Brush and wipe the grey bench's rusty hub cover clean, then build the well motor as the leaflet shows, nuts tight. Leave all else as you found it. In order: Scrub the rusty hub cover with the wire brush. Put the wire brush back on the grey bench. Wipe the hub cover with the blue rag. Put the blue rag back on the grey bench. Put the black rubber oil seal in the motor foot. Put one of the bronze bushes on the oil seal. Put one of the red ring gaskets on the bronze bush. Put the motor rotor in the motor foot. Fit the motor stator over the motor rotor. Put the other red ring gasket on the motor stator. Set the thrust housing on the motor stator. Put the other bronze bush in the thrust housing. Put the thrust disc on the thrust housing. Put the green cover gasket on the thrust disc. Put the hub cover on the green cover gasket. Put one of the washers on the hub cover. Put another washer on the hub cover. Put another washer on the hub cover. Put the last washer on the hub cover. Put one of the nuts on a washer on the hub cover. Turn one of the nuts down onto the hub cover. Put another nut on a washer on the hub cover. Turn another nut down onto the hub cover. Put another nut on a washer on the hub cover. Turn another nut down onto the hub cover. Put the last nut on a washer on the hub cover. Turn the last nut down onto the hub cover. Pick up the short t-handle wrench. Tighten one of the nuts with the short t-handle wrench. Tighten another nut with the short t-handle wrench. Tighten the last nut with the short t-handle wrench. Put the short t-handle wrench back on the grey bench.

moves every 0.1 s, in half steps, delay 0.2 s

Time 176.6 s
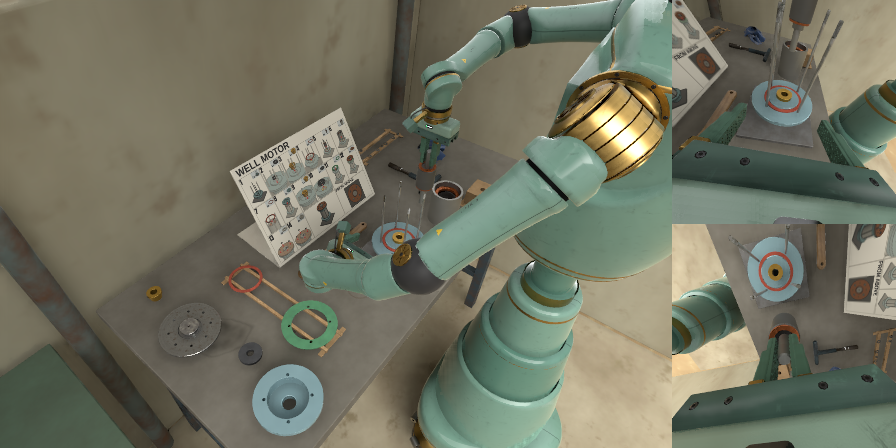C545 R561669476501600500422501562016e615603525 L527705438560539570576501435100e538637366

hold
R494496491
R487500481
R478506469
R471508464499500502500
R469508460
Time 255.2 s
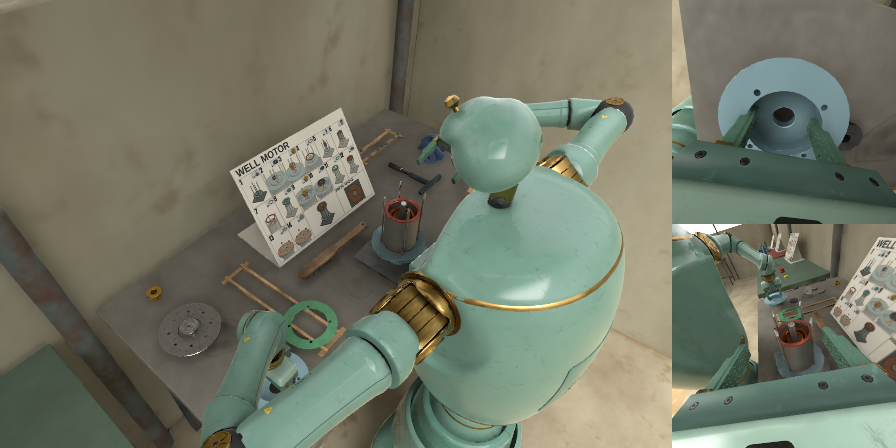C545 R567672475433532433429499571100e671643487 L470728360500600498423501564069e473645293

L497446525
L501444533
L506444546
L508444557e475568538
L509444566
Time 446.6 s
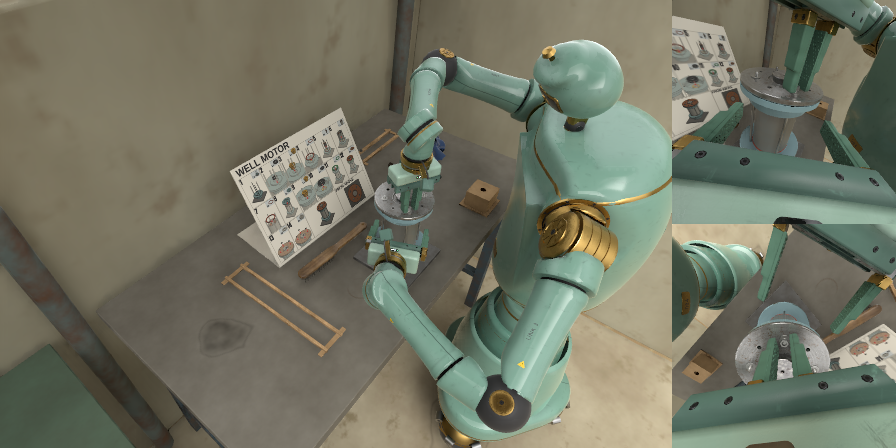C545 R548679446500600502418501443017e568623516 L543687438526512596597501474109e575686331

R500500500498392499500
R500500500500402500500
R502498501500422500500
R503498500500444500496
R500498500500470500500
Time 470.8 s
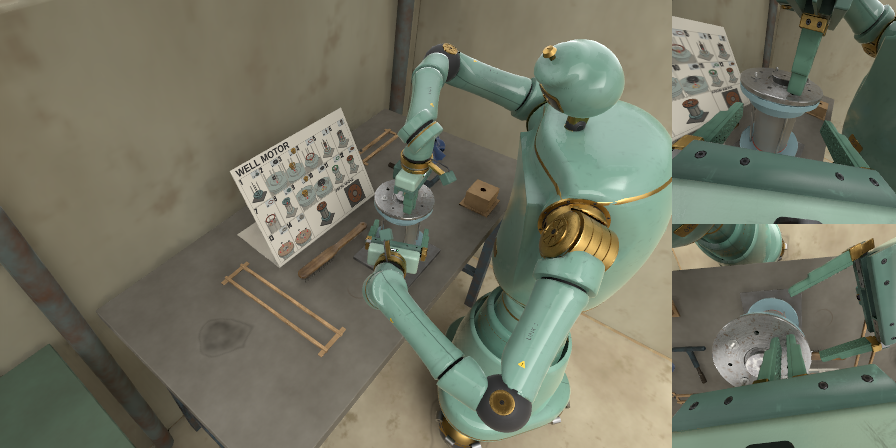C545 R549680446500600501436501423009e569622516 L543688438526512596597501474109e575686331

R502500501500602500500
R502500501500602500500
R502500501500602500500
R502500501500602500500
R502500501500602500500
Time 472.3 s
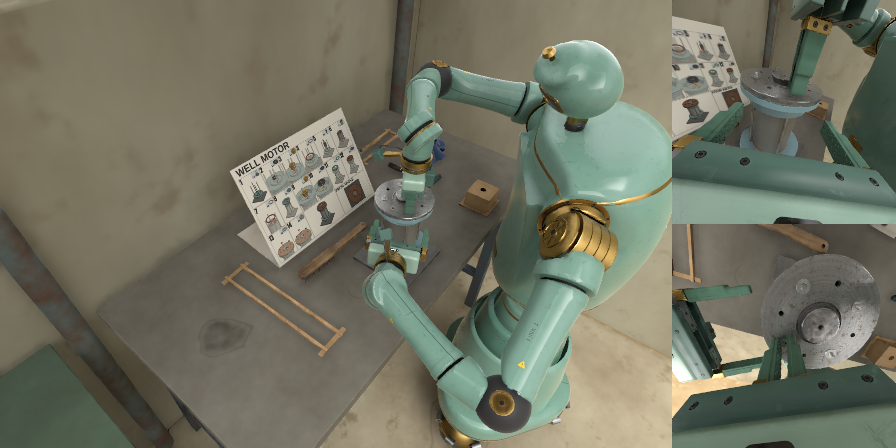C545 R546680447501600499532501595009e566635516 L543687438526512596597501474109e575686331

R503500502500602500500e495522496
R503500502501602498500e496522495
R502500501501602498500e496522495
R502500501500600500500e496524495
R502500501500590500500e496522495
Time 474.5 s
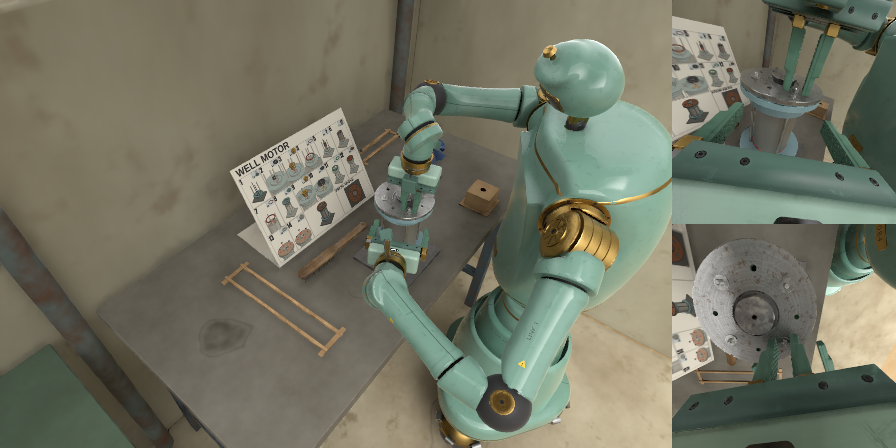C545 R548680448499600500595501470017e565643515 L543688438526512596597501474109e575686331

R503498500500392500500
R501498498500386500500
R500498500498384499500
R500498500498384499500e504482505
R502498501499384502500
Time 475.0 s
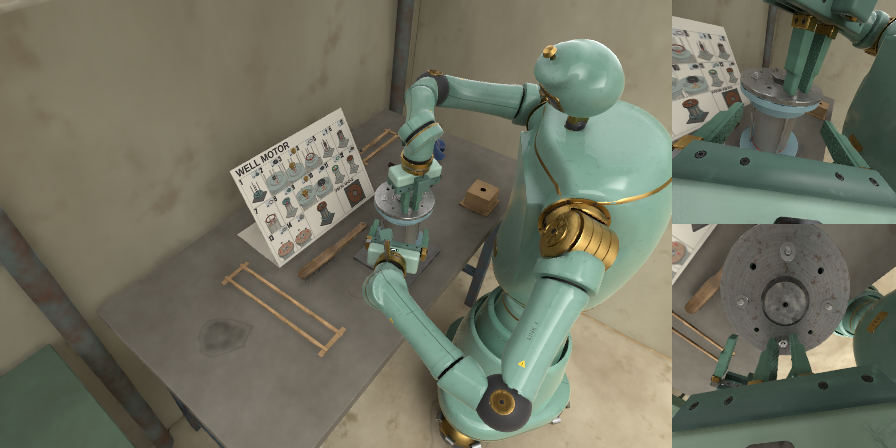C545 R547680448500600499582500557017e565636516 L543688438526512596597501474109e575686331

R503500500499384502500
R502500501500384500500
R500500500500384500500
R500498500500386500500
R502498501500384500500
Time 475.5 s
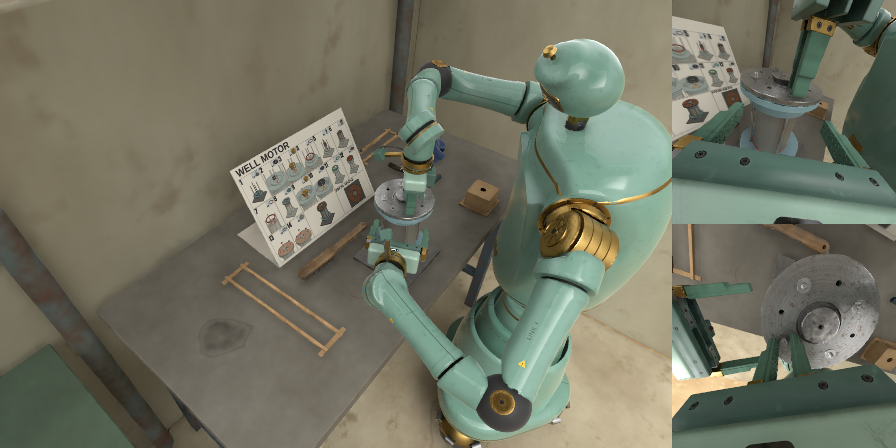C545 R546680447501600500492501600017e567630516 L543688438526512596597501474109e575686331

R502498501500384500500e503488500
R500498500498384499500
R500498500498386499500
R500498500500386500500
R502500501500384500500
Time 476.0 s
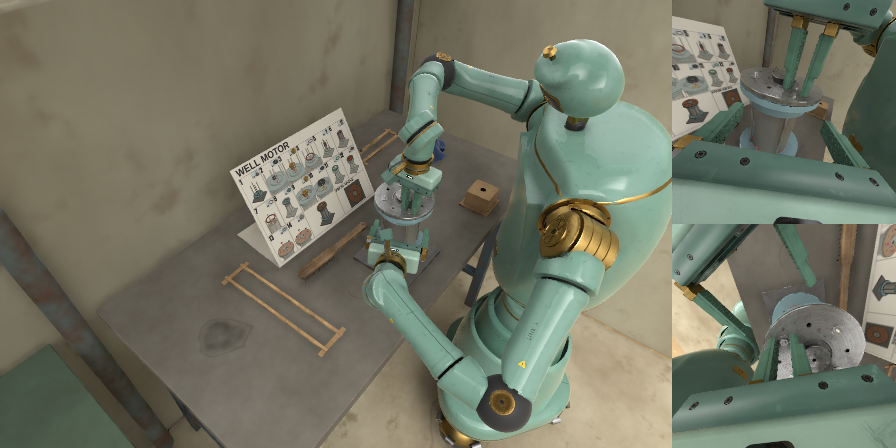C545 R547680445502600501410501543017e568626516 L543688438526512596597501474109e575686331

R501500498500382500500
R500500500500384500500
R503498500500384500500
R502498501498384499500
R502498501498388499500
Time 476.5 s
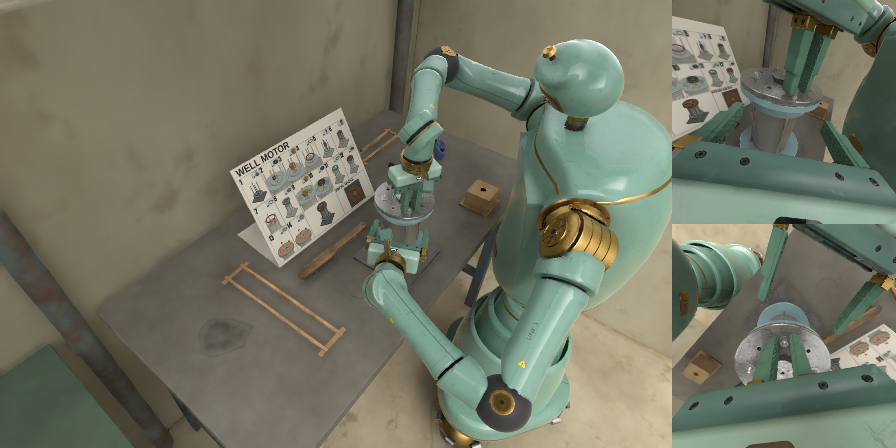C545 R548680446500600502418501443017e569622516 L543688438526512596597501474109e575686331

R500498500500396500500e501496498
R500500500500412500500
R500500500500432500500
R502500501500458500496
R503498500500482500500
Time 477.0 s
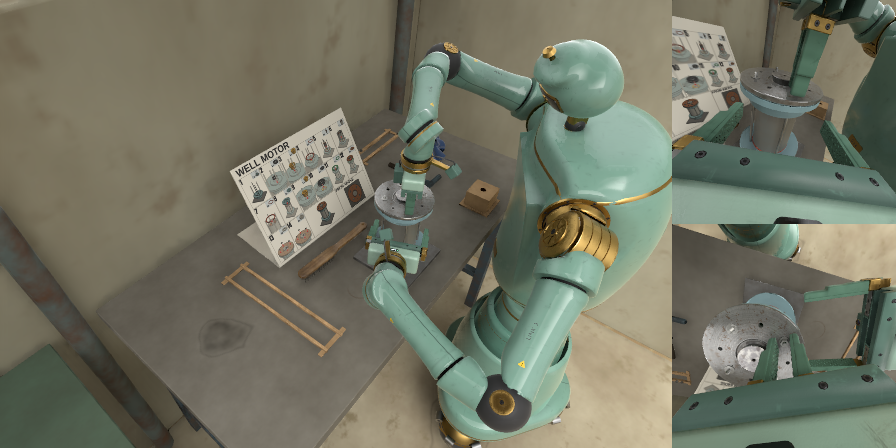C545 R549680447499600501494501400017e570620516 L543688438526512596597501474109e575686331

R503498500500496500496
hold
R502500501500500500497
hold
R500500500500508500500
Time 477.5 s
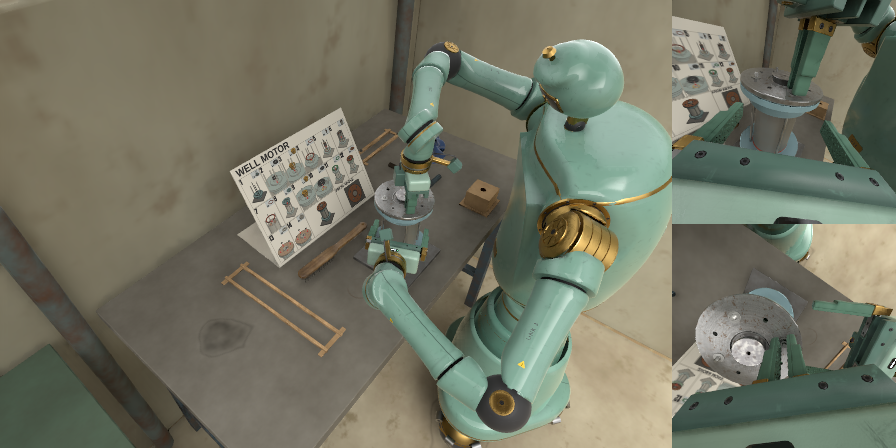C545 R549680447499600501507501400010e570620516 L543688438526512596597501474109e575686331

R500500500500522500500
R500500500502542501500
R502500501502560501500
R500500503500576500500
R500500503500590500500
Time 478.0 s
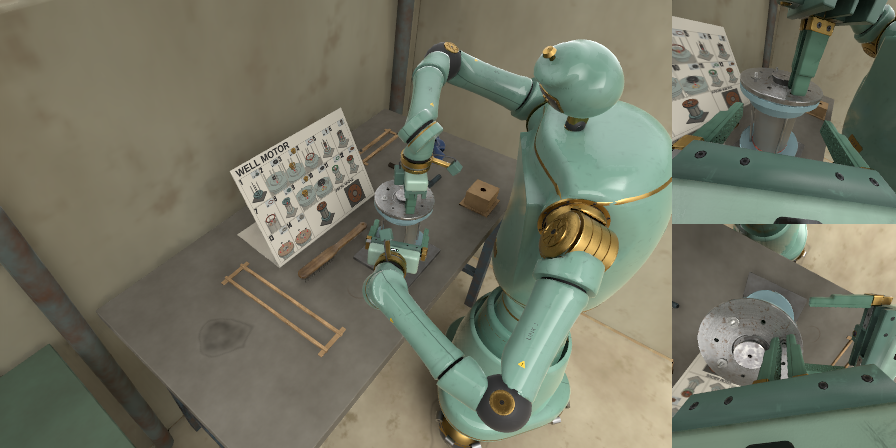C545 R549680447499600501486501401009e570620515 L543687438526512596597501474109e575686331

R500500503500600500500
R500500503500602500500
R500500503500602500500e496516502 Le500498500
R500500503500604500500e494516501
R500500503500604500500e496514502
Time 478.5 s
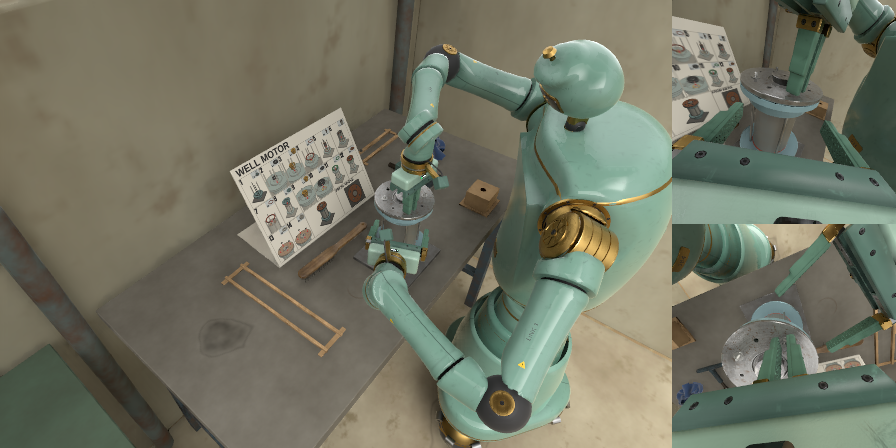C545 R548680445500600501417501444009e569623516 L543688438526512596597501474109e575686331

R500500503500602500500e496514502
R503500502500602500500e496514502
R503500502501602498500e496514502
R503500502501602498500e496514499
R503498502501602498500e496516499
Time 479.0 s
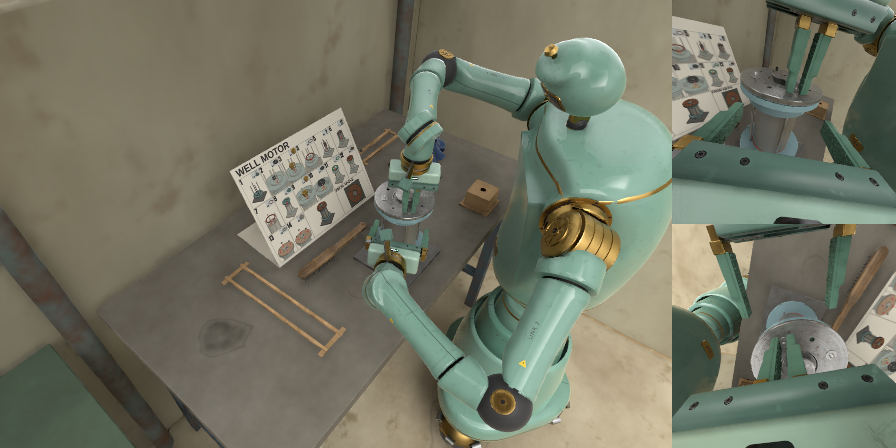C545 R547680445501600500405501532009e568626516 L543688438526512596597501474109e575686331

R503498502500602500500
R503498502500602500500
R503498502500602500500
R503498502501602498500
R504498501501602498500
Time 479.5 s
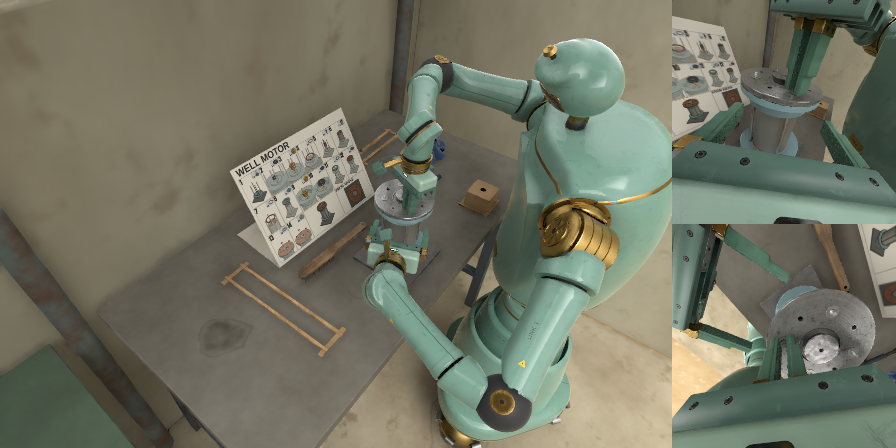C545 R546680446501600499469501595009e567630517 L543688438526512596597501474109e575686331

R504498501501602498500
R504498501500602500500e494524498
R504498501500602500500e494526498
R504498501500602500500e495524496
R504498501501602498500
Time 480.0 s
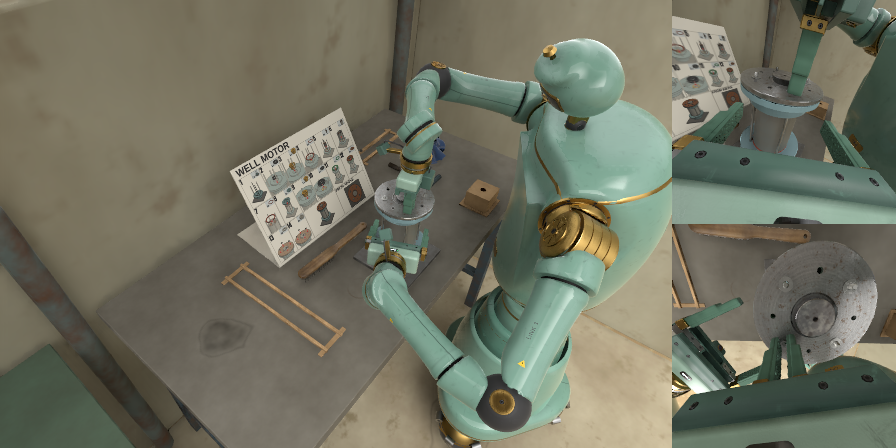C545 R546680448500600499557501582009e565636516 L543688438526512596597501474109e575686331

R504500501500602500500
R504500498500602500500
R504500498498596499500
R503500500498586499500
R503500500500570500500
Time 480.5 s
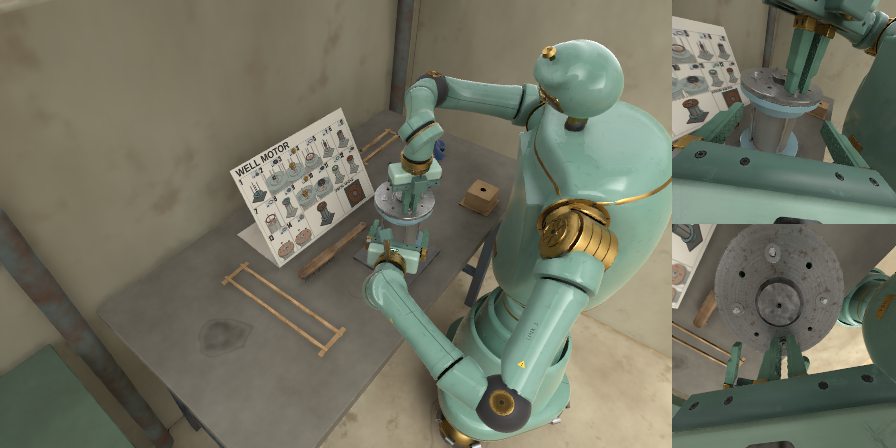C545 R547680448499600499600501505009e565641516 L543688438526512596597501474109e575686331

R503500500501552498500
R503500500498532499500
R503500500498514499500
hold
hold
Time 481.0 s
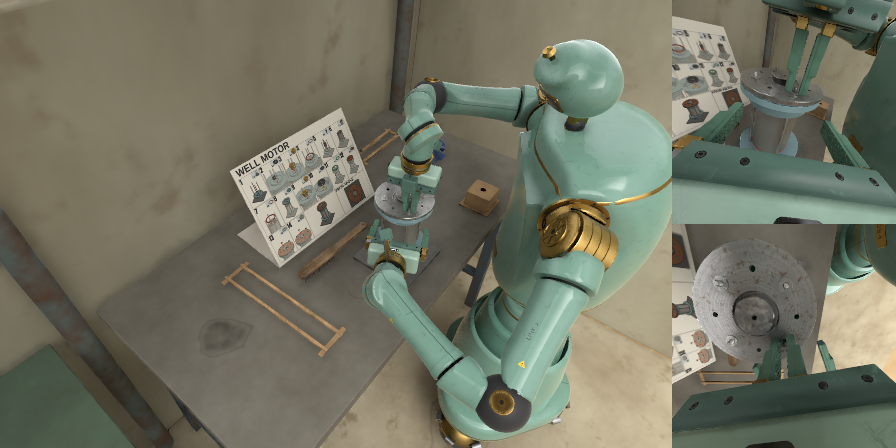C545 R548680448499600499590501457009e564644515 L543688438526512596597501474109e575686331

R501500498500498500508
hold
hold
R502498501
R502498501500498500500
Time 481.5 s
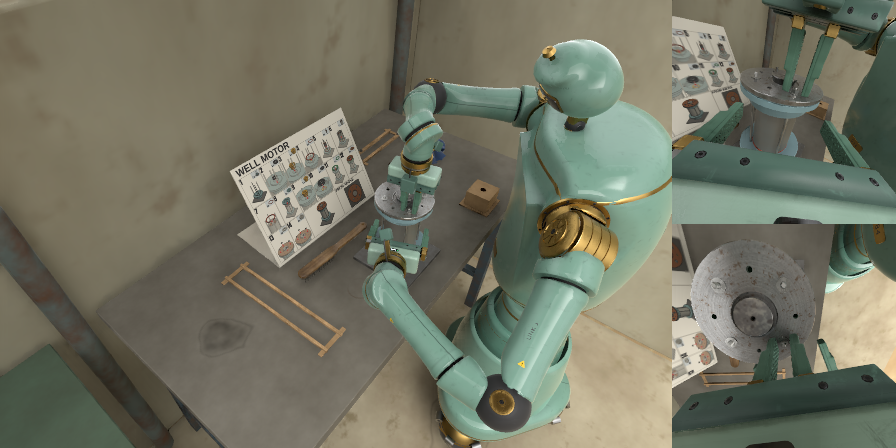C545 R548680448499600500590501457017e564644515 L543688438526512596597501474109e575686331

R502498501500482500500
R500498500500460500500
R500498500500434500500e502488501
R500498500500414500500e503486502
R502500501500396500500
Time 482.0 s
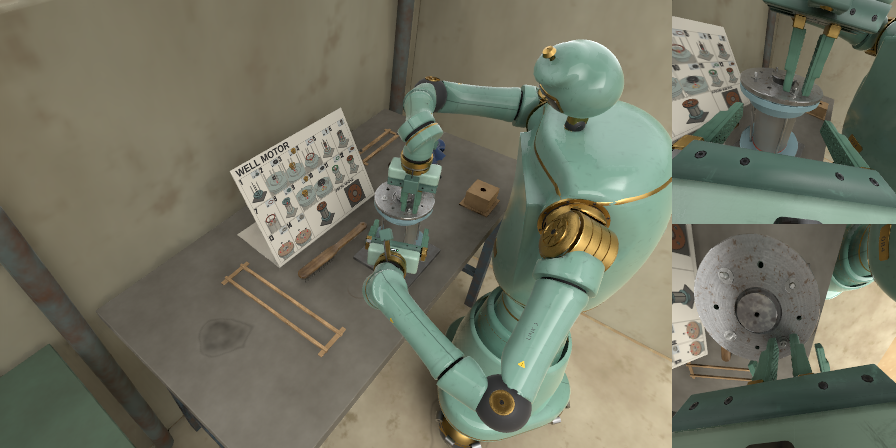C545 R548680448499600499598501482017e565642515 L543687438526512596597501474109e575686331

R502500501500388500500
R503498500500384500500
R501498498500384500500
R500498500500386500500
R500498500498384499500
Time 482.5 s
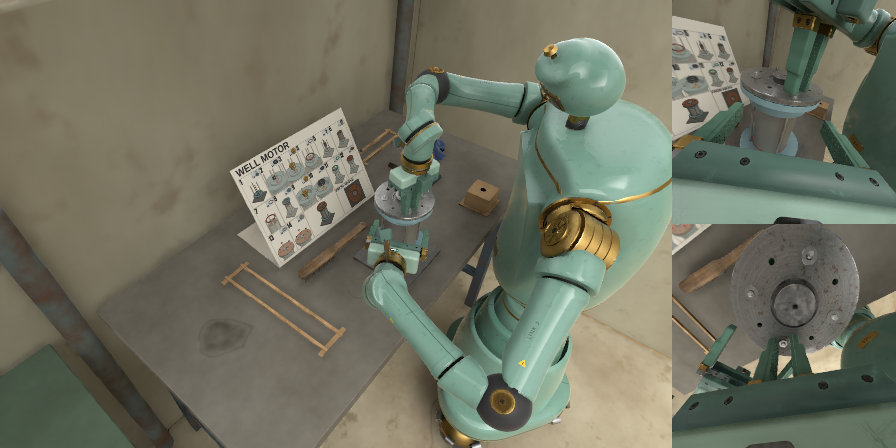C545 R547680448500600499569500573017e566635516 L543688438526512596597501474109e575685331

R502498501498384499500e504484505
R502500501500384500500e503486502
R500498500499384502500
R501498498500384500500
R502498501500384500500
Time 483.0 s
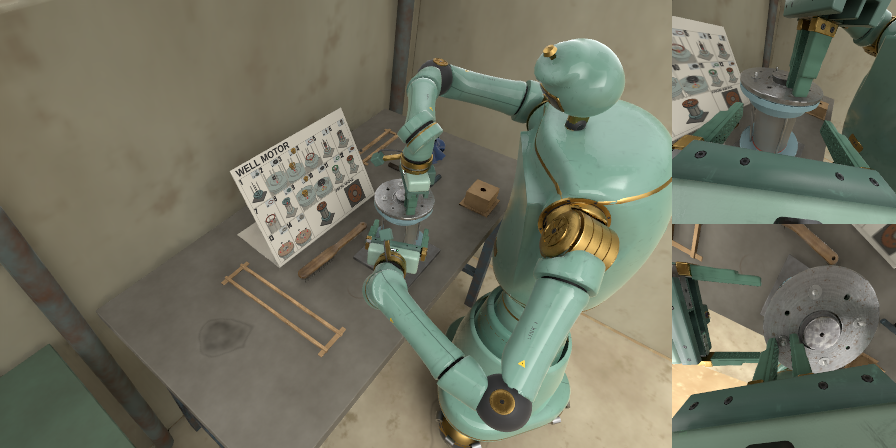C545 R546680446501600500471501596017e567630516 L543687438526512596597501474109e575685331

R502500501498384499500
R500498500498386499500
R500498500500384500500
R500498500500384500500e503490500
R502500501500384500500
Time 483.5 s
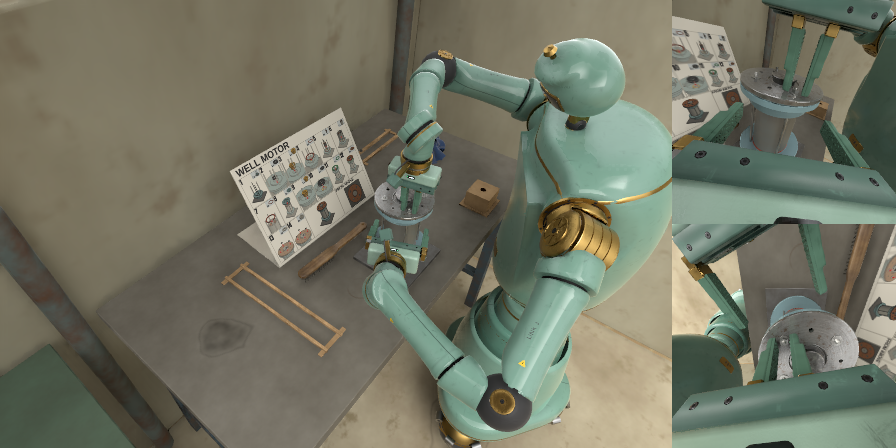C545 R547680445501600501403501523017e568624516 L543688438526512596597501474109e575686331

R500500500498384499500
R501498498498384499500
R503498500500384500500
R502498501500386500500
R500500500500392500500
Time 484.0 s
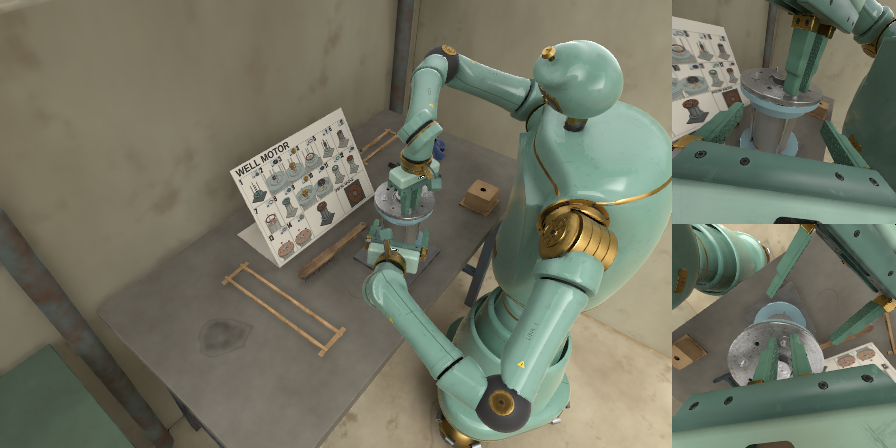C545 R549680446500600501431501427017e569622516 L543687438526512596597501474109e574686331

R500500500500402500500
R502500501500422500500
R503498500500444500496
R501498498500470500500
R501498498500488500496
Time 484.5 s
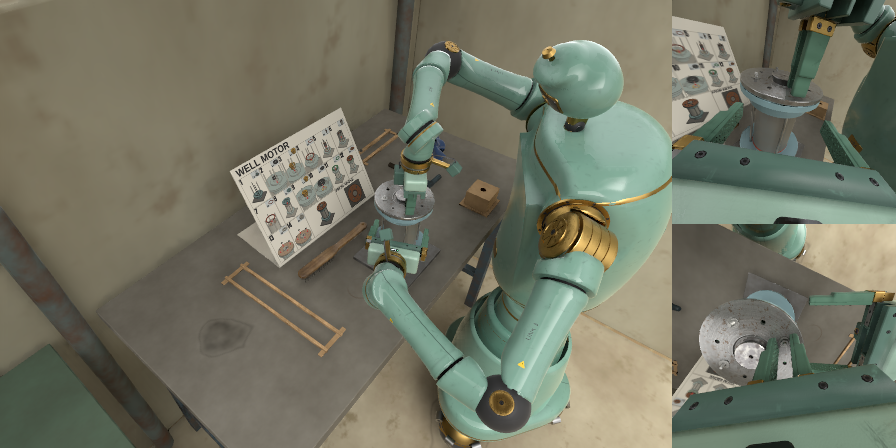C545 R549680447499600501503501400013e570620515 L543687438526512596597501474109e575686331

hold
R502500501500500500497
R502500501500502500500
R502500501500504500500
R502500501500516500500
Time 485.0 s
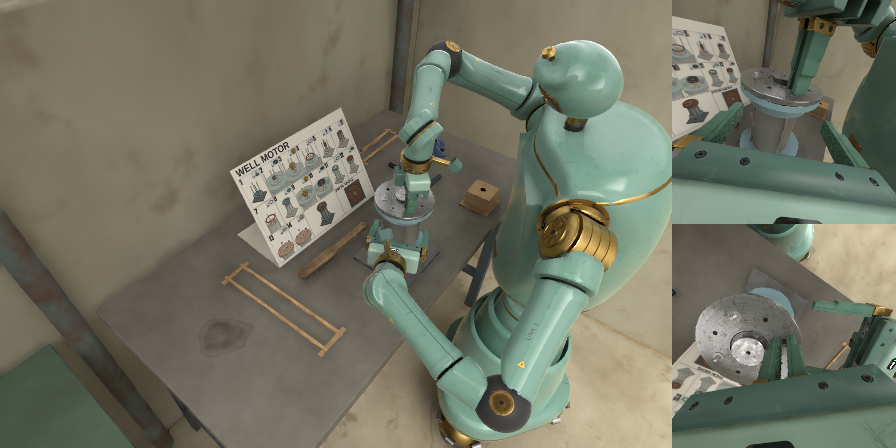C545 R549680447499600501508501400009e570619515 L543687438526512596597501474109e575686331

R502500501500532500500
R502500501500550500500
R502500501500568500500
R502500501500584500500e496510502
R502500501500596500500e494514501
